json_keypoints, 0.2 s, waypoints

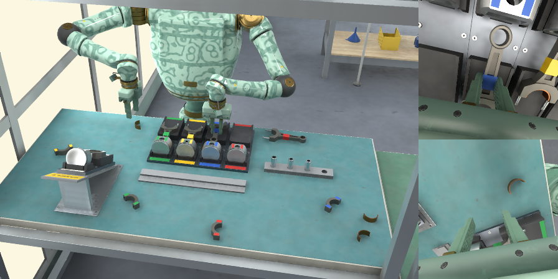R 359 -199 129, -1 1 -100, -98 18 1, 50. L 339 146 63, 0 0 -100, 0 -100 0, 21. Base. Camera 1961 375 1152, -81 -13 -57, -16 99 1
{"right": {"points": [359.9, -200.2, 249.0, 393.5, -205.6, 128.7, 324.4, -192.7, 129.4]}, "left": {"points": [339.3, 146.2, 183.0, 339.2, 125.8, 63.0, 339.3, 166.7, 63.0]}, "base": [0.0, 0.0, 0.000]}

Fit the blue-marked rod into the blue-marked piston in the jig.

{"right": {"points": [359.8, -200.1, 249.1, 393.4, -205.5, 128.8, 324.3, -192.7, 129.4]}, "left": {"points": [340.8, 144.1, 181.6, 341.7, 135.9, 61.4, 341.9, 156.0, 61.8]}}
